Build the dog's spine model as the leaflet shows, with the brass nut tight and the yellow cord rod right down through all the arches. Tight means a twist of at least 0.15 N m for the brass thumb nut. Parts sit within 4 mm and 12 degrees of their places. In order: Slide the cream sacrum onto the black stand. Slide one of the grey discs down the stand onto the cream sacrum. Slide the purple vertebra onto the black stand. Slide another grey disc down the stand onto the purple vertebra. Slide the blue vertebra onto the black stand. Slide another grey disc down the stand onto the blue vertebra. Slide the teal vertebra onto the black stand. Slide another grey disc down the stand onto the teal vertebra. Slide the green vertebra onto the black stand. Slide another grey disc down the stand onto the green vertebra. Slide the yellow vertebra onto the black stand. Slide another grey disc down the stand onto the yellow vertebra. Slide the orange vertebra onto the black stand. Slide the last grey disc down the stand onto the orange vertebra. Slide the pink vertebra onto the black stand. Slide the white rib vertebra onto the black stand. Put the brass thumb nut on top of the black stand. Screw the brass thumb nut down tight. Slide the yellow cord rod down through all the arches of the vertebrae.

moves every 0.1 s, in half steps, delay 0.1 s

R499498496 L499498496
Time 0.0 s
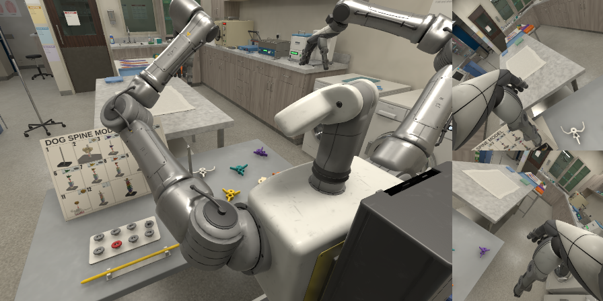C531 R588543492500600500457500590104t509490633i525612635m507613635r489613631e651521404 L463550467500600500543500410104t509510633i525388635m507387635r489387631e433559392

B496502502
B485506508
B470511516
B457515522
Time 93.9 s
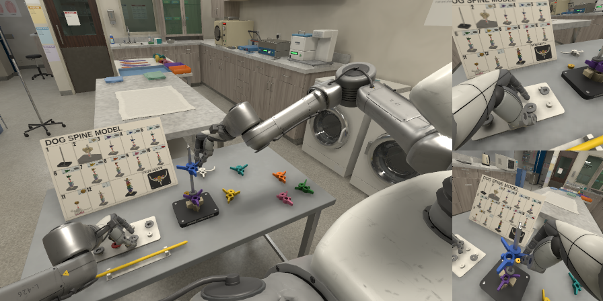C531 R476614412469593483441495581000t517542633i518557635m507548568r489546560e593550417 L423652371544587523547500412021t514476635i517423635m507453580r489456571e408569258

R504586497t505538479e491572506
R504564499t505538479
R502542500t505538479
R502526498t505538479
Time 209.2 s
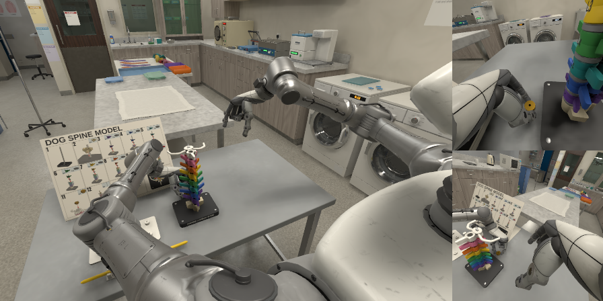C531 R506584429473594477435500576055t511502634i517599636m506547580r489543571e618575418 L458655426536590475442500419010t515469634i517431635m507453577r489457568e436598334

L501476496t500495499i500505499
L501472496
L502474498
L502482498
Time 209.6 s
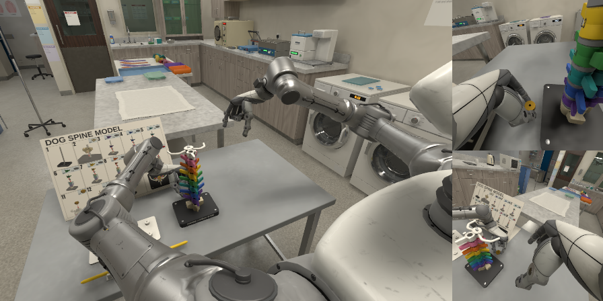C531 R506584429473594477435500576055t511502634i517599636m506547580r489543571e618575418 L458651426536590475442500419010t515468634i516431636m507453574r489456565e434596333

hold
hold
hold
Ri500501500m500500501
Rt499497500i502504500m500501512
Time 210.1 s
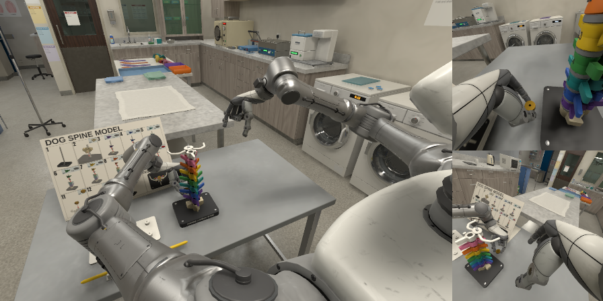C531 R506584429473594477435500576055t511502634i517599636m506547580r489543571e618575418 L458649426536590475442500419010t515468634i516431636m507453574r489456565e434596333

Rt499493500i505509500m499515536
Rt498490500i507510500m499539549
Rt499491499i507508499m501560537
Rm502547516
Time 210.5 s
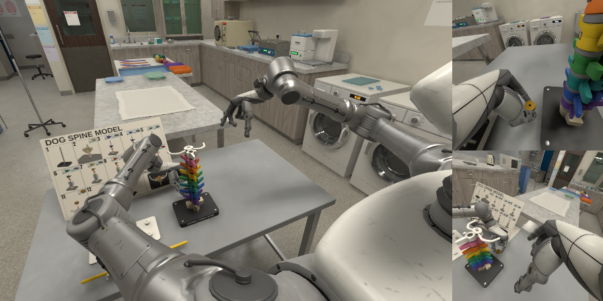C531 R506584429473594477435500576083t509493634i523610635m505574628r489543571e618575418 L458649426536590475442500419010t515468634i516431636m507453574r489456565e434596333

Rm501527502
hold
hold
Rt501506501i500495501m500495500 L496480501
